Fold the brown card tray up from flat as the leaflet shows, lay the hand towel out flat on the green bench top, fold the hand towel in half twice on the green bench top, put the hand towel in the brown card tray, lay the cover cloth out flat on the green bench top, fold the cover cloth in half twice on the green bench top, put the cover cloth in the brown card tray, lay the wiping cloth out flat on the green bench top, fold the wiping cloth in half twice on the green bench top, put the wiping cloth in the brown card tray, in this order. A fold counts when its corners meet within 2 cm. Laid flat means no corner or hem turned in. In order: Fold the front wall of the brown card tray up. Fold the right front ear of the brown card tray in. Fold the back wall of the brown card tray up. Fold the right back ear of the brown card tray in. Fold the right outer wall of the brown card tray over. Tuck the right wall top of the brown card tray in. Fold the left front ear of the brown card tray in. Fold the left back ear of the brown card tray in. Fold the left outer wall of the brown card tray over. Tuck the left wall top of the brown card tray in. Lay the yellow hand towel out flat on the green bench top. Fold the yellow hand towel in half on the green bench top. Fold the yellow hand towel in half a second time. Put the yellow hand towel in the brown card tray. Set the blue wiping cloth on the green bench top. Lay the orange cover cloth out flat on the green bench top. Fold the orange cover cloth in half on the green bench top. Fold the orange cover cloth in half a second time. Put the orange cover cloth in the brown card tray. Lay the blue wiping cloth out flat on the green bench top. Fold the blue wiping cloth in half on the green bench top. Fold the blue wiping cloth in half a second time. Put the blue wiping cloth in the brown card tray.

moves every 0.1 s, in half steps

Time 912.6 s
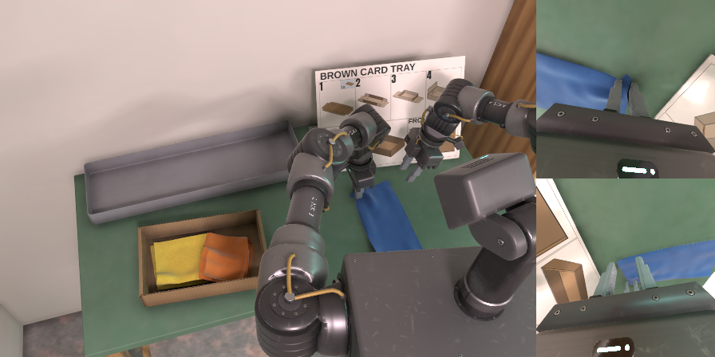C552 R591784475473596493526500403034e642692432 L557797468507600498474504597014e521702423

L501506493500500500495
L501506493
L501506493500500500495
L501504493
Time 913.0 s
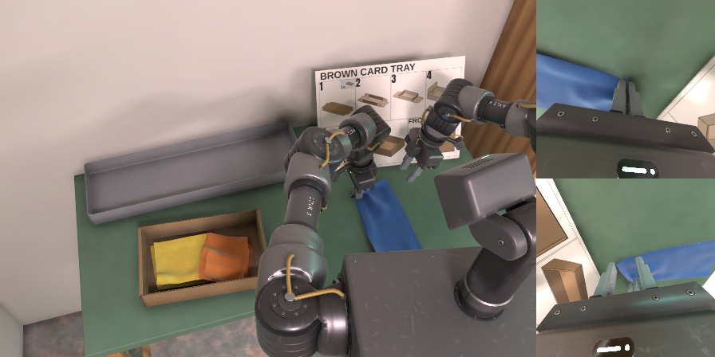C552 R591784475473596493526500403034e642692432 L558797467507600498474504597003e520702423

L500504494
hold
L500504497
L500504497500500500490
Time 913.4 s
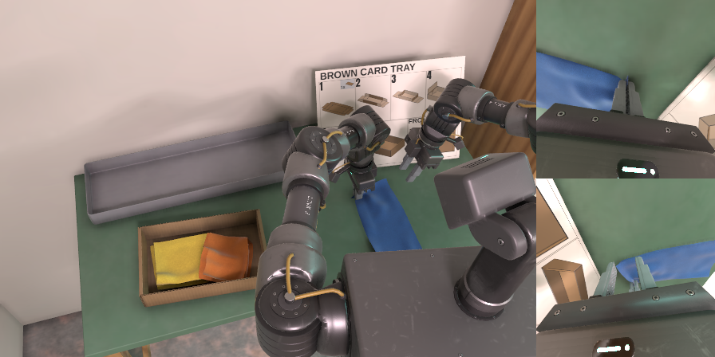C552 R591784475473596493526500403034e642692432 L558797467507600498474504597003e519702423

hold
hold
R494504500500500497500 L501504498500500497500
R489506501501500493500 L501504498501500496500
